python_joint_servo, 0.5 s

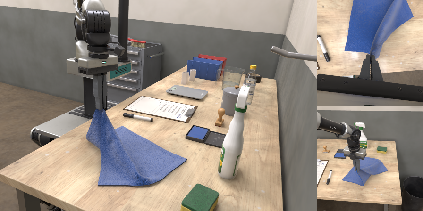R joints -30 41 17 85 -11 53 -28, 453 381 136, 1 5 -100, 97 -23 0, 4. Torso joints 277. Camera 1121 859 463, -87 -34 -36, -40 92 8
arm.servo_j([-0.516, 0.716, 0.288, 1.487, -0.200, 0.930, -0.485])
arm.gripper.move(0.004)
torso.move(0.277)

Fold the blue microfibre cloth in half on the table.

arm.servo_j([-0.698, 0.741, 0.227, 1.722, -0.238, 0.702, -0.199])
arm.gripper.move(0.000)
